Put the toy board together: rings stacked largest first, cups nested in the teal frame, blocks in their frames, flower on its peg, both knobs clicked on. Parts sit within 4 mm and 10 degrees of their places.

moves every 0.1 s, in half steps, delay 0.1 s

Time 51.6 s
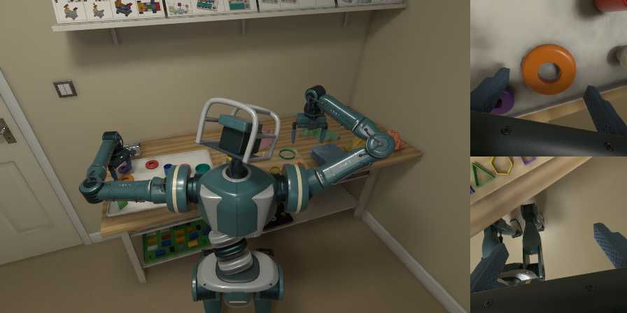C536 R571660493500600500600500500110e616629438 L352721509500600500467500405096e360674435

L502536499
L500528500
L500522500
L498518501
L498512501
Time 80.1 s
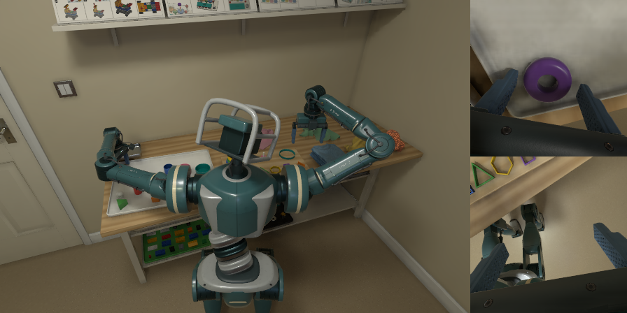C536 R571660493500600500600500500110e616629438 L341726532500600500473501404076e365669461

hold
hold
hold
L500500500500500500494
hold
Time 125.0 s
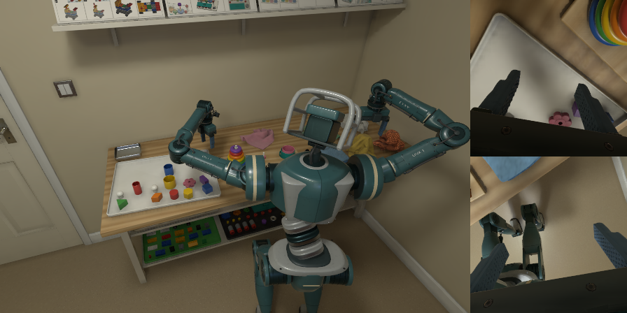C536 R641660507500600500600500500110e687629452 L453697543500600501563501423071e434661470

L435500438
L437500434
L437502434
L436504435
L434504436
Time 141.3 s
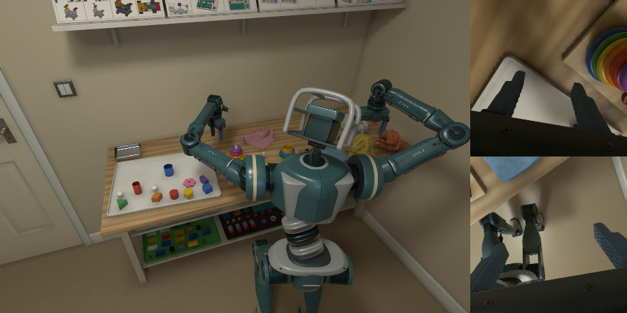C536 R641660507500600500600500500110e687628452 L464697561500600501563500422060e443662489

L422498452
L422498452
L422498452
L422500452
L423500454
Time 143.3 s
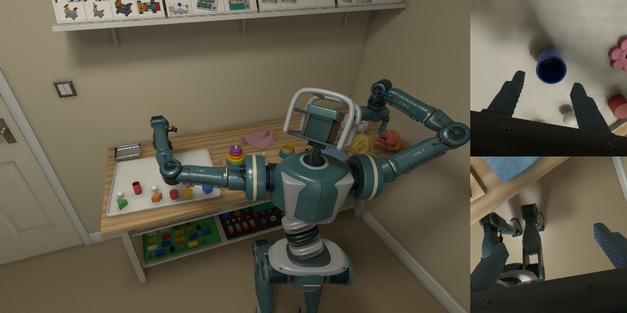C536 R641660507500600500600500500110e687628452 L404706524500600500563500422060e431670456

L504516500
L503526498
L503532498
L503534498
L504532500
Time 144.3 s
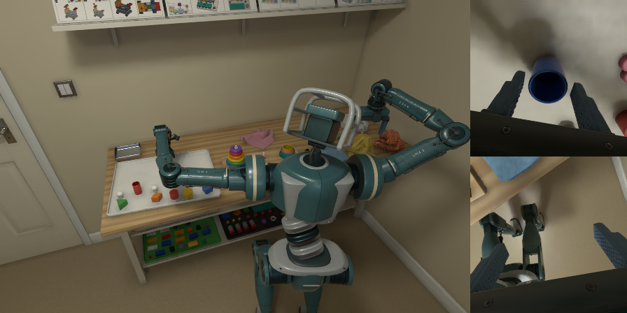C536 R641660507500600500600500500110e687628452 L405718523500600500563500422060e430671453

hold
hold
L500500500500500500496
hold
L500500500500500500496
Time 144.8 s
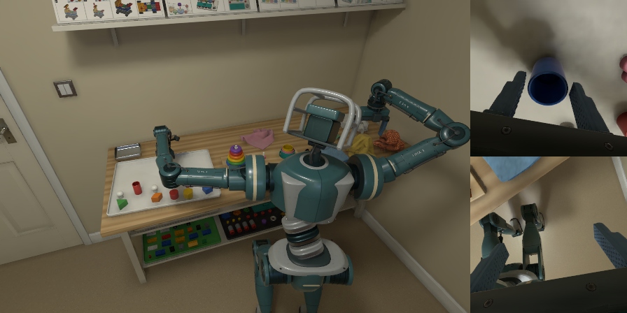C536 R641660507500600500600500500110e687628452 L405719523500600500563500422056e430671453

L500498500500500500496
L500498500500500500496
L498500501500500500496
L498500501500500500496
L500500500500500500496
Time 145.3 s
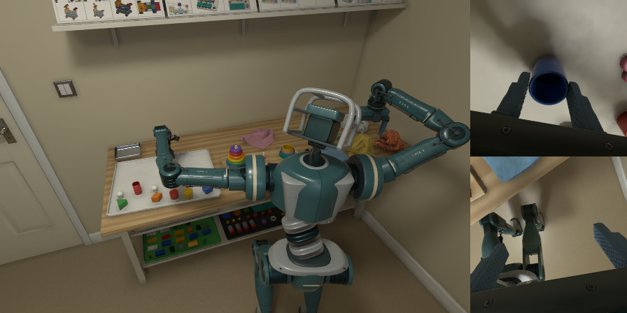C536 R641660507500600500600500500110e687628452 L405718523500600500563500422047e430671453

hold
L500500500500500500496
L500500500500500500496
hold
L500500500500500500505
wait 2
L500490500
L500480500
L498466501
L499454503
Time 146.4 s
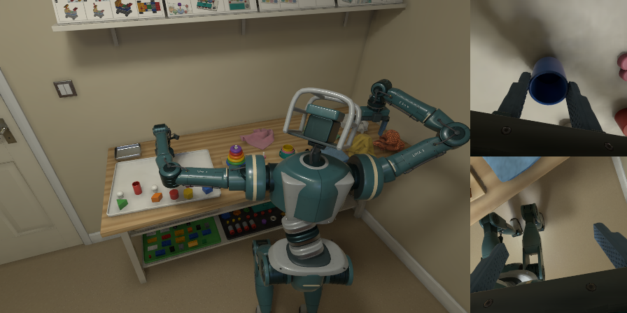C536 R641660507500600500600500500110e687628452 L405714523500600501563500422046e430671453

L502438503
L506424506
L516418512
L532422521
L550442531e508480535
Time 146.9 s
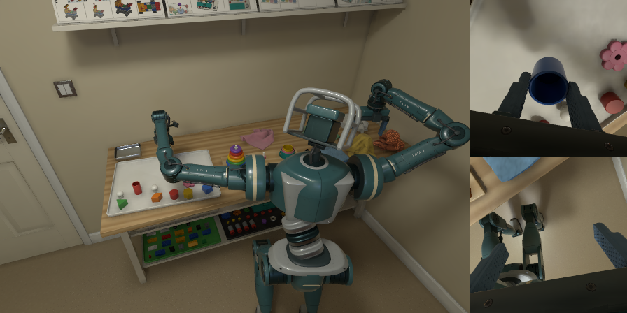C536 R641660507500600500600500500110e687628452 L409695526500600501563501422046e431668460

L562464541
L571480547
L577492551
L579498550
L578500548e514486536
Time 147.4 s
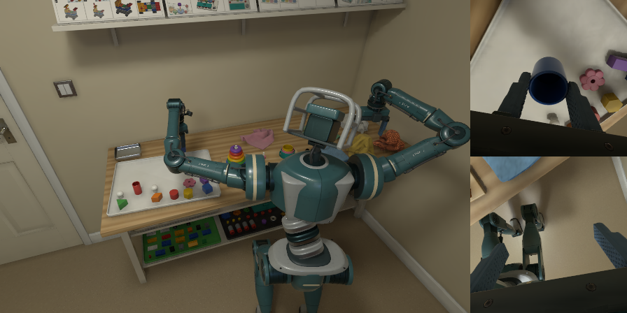C536 R641660507500600500600500500110e687628452 L427690538499600500563500422046e434665470

L579498547
L577496546
L581498550
L583500554
L583500554
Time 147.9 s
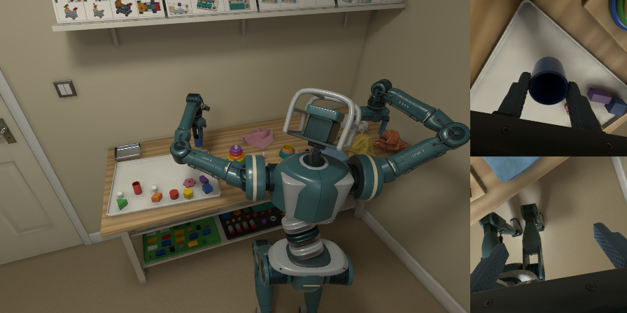C536 R641660507500600500600500500110e687629452 L451689553500600500563500422046e439661483

L581502550
L580502549
L578500545
L581502541
L582504536
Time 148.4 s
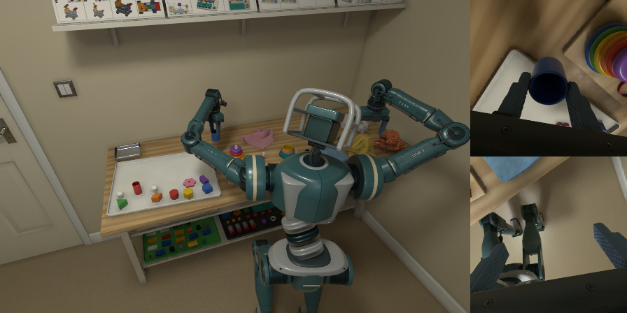C536 R641660507500600500600500500110e687629452 L470690565500600500563500422046e449659497

L588502533e543486543
L589498528
L591496522
L589496516
L589496507
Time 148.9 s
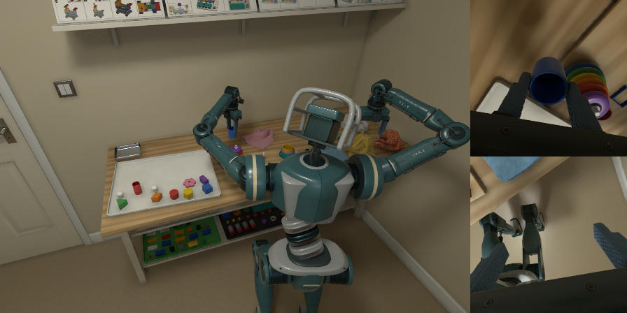C536 R641660507500600500600500500110e687628452 L494689572500600500563500422046e461656508

L590498500
L590500493
L592500487
L592504484
L595506481
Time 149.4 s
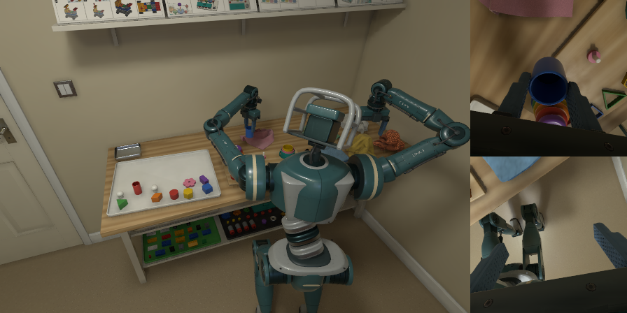C536 R641660507500600500600500500110e687628452 L518689570500600500563501422046e472655515

L594504479
L592500480
L589502482
L586504486
L586504486
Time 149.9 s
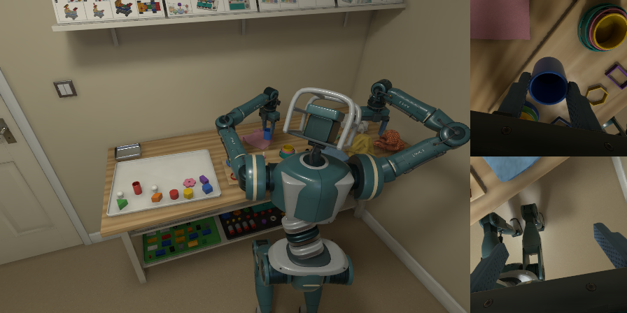C536 R641660507500600500600500500110e687628452 L543690565500600500563500422046e486654521

L585500484
L580500487
L575502490
L559512490
L542520490
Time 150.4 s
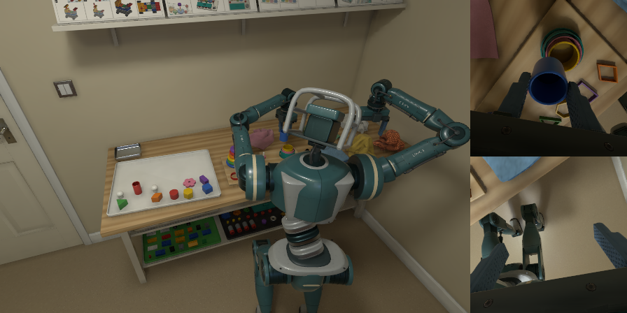C536 R641660507500600500600500500110e687628452 L564692562500600500563500422046e501654524

L524524493
L511526499
L503526498
L501524497
L500514500
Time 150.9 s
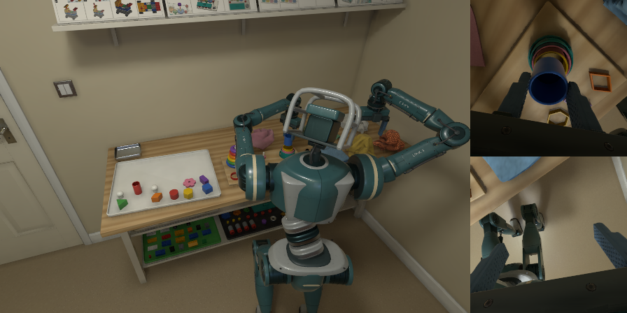C536 R641660507500600500600500500110e687628452 L566698561500600500563500422046e502657525

hold
hold
hold
L502502496e499494498
L503506494
L503510494
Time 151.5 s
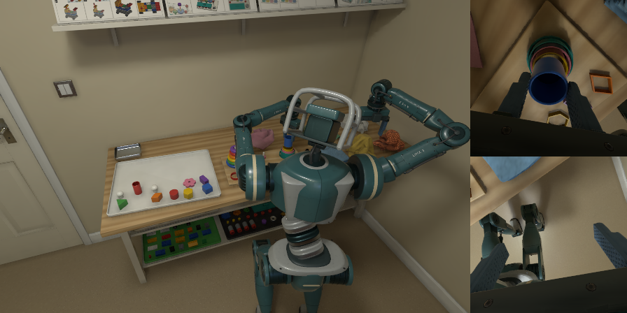C536 R641660507500600500600500500110e687628452 L567699561500600500563501422046e502656524

L501514497
hold
hold
hold
L500506500
L500514500
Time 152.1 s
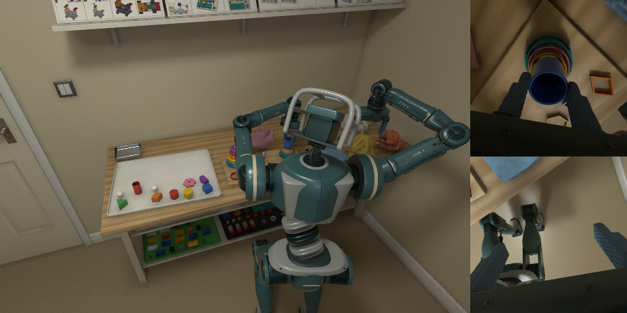C536 R641660507500600500600500500110e687628452 L567701560500600500563500422046e502658525

L502520499
L503520498
L502520499
L502520499
L500520500
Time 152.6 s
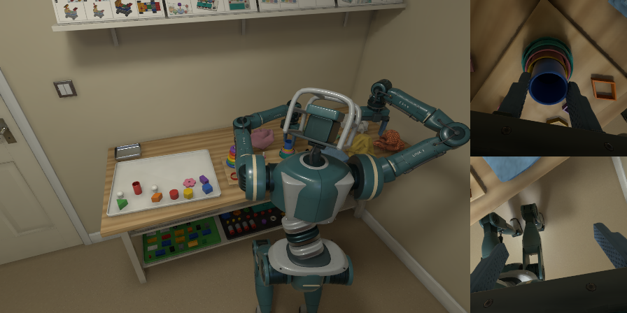C536 R641660507500600500600500500110e687628452 L567706560500600500563500422046e502660525

L500518500
L498514501
L498510501
L498508501
L500508500
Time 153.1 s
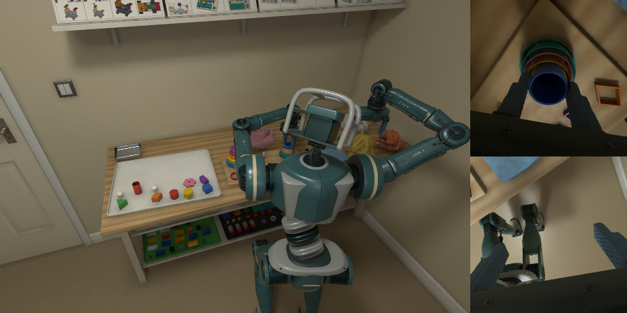C536 R641660507500600500600500500110e687628452 L567710560500600500563500422046e501662525

hold
hold
hold
L500500500500500500514
L500500500500500500512
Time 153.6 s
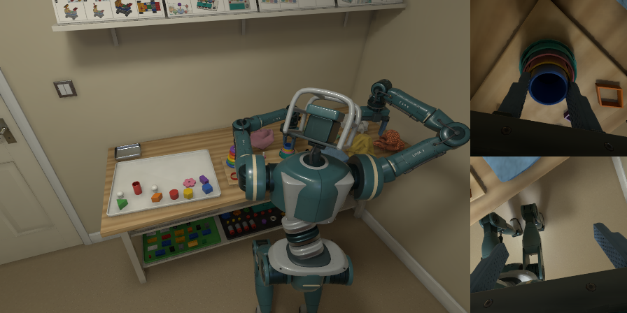C536 R641660507500600500600500500110e687628452 L567711560500600500563500422048e501662525

hold
hold
L500496500
L500486500
L500474500
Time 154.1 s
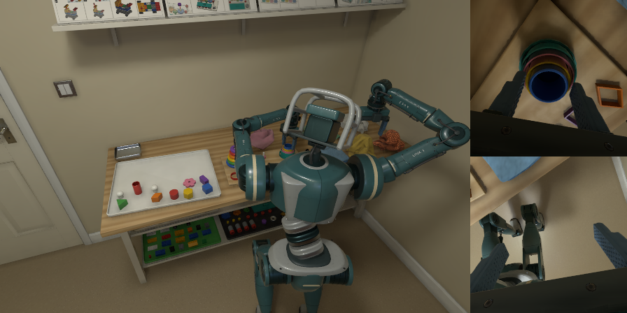C536 R641660507500600500600500500110e687628452 L567710560500600500563500422058e501662525

L501466497
L502460499
L502456499
L500464500
hold
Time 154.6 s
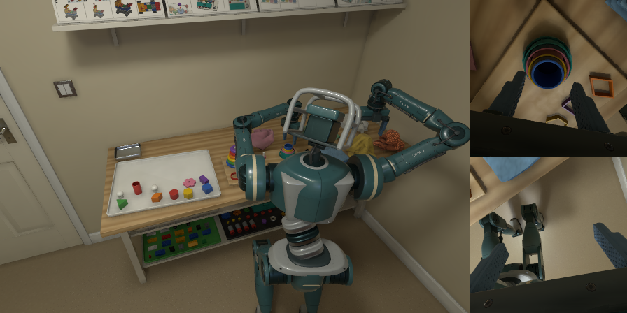C536 R641660507500600500600500500110e687628452 L568701560500600500563500422058e502657525

hold
hold
L500500500
L498500501500500500496
L492498502
L481498504500500500496
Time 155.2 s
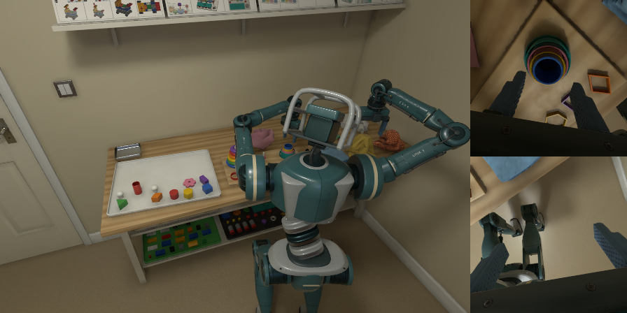C536 R641660507500600500600500500110e687628452 L567699560500600500563500422054e502657524

L465498508
L450500510
L438502512
L428502515
L420502518
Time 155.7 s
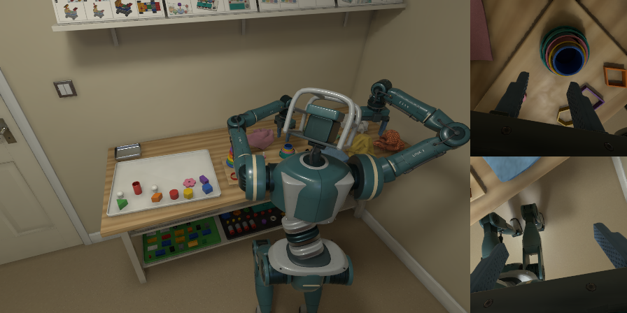C536 R641660507500600500600500500110e687628452 L555699562500600500563500422050e491657523

L418500517500500500503
L414498519
L411496518500500500495
L410498516
L411500514
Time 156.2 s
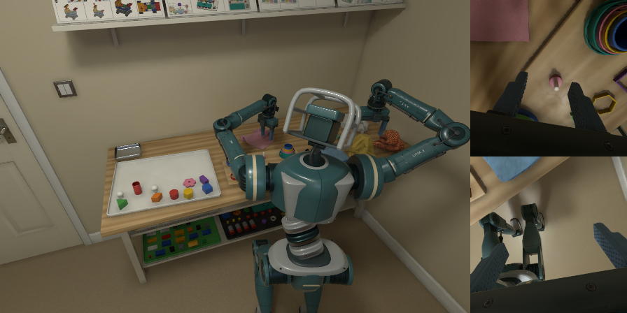C536 R641660507500600500600500500110e687628452 L532699567500600500563500422048e475659518

L411500514
L412500515
L409500517
L408502516
L408500508
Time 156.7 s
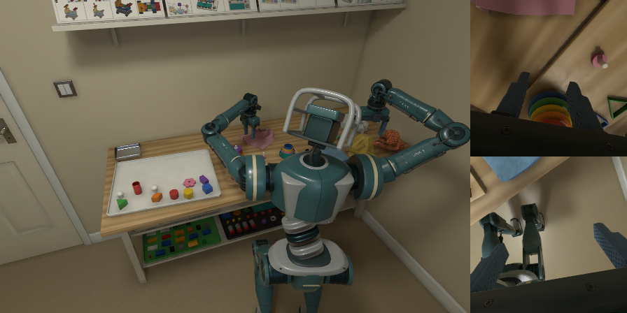C536 R641660507500600500600500500110e687628452 L508699571500600500563500422048e463660511

L410498500
L411496493
L411496486
L414496478e457498457
L416496469
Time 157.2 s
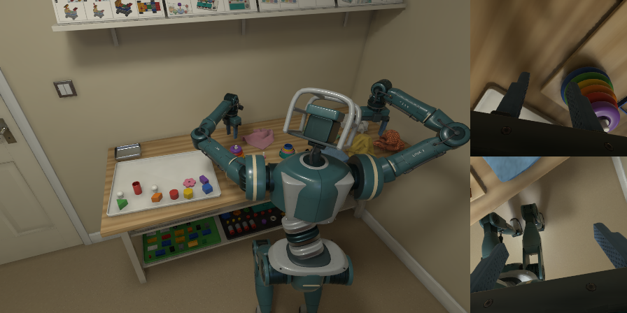C536 R641660507500600500600500500110e687629452 L484699569500600500563500422048e452661501

L419494463
L423492457
L426494450
L427496445
L429498444
